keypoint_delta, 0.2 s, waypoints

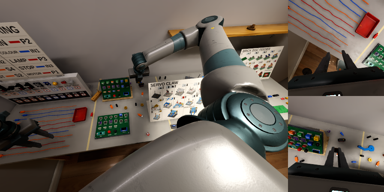R -43 541 535, -8 93 37, 98 0 22, 14. L -542 571 110, 0 100 0, 66 0 75, 50. Base. Head -33 54. Camera 698, 0 81 59, 100 0 0

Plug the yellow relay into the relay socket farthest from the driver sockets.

R488495449489502483456502490 L500500500499500501499500501 B500500500
